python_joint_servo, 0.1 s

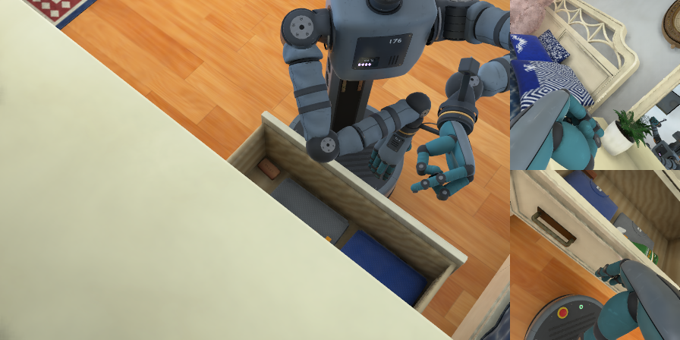R joints 63 -3 -100 110 55 -110 156, 249 71 201, -23 20 -95, 70 -65 -30, 96, tips 15 -12 123, 21 106 124, 4 107 126, -13 107 122, -28 104 102. L joints 126 29 -96 98 -141 46 -18, 553 -49 741, 49 -87 -8, -87 -48 -12, 0, tips 21 -44 80, 18 -47 124, 6 -43 74, -10 -40 66, -22 -38 60. Torso joints 535. Camera 881 -297 1555, -42 -1 -91, 7 100 -5
right.servo_j([1.105, -0.053, -1.744, 1.914, 0.956, -1.916, 2.726])
right.gripper.move(0.096)
right.move_thumb(0.015, -0.012, 0.123)
right.move_index(0.021, 0.106, 0.124)
right.move_middle(0.004, 0.107, 0.126)
right.move_ring(-0.013, 0.107, 0.122)
right.move_little(-0.028, 0.104, 0.102)
left.servo_j([2.201, 0.510, -1.675, 1.713, -2.460, 0.804, -0.319])
left.gripper.move(0.000)
left.move_thumb(0.021, -0.044, 0.080)
left.move_index(0.018, -0.047, 0.124)
left.move_middle(0.006, -0.043, 0.074)
left.move_ring(-0.010, -0.040, 0.066)
left.move_little(-0.022, -0.038, 0.060)
torso.move(0.535)

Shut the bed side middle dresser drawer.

right.servo_j([1.104, 0.033, -1.758, 1.925, 0.912, -1.862, 2.669])
right.move_thumb(0.015, -0.013, 0.123)
right.move_middle(0.003, 0.107, 0.126)
left.servo_j([2.200, 0.511, -1.674, 1.715, -2.462, 0.805, -0.318])
left.move_index(0.017, -0.048, 0.124)
left.move_ring(-0.010, -0.040, 0.067)
left.move_little(-0.022, -0.039, 0.061)
